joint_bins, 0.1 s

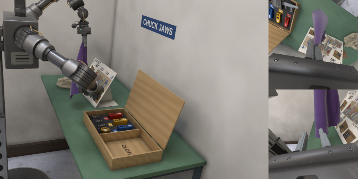R joints 67 52 -110 105 -1 42 -131, 400 -122 232, -19 97 -14, 98 19 0, 35. L joints 134 12 -113 112 -54 29 -151, 456 50 458, 8 -12 -99, -25 96 -14, 2. Torso joints 922. Base. Camera -34 -1774 880, 42 84 -35, 91 -40 12

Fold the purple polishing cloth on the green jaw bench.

128 128 128 128 128 128 128 81 128 128 128 128 128 128 128 1 128 128 128 128
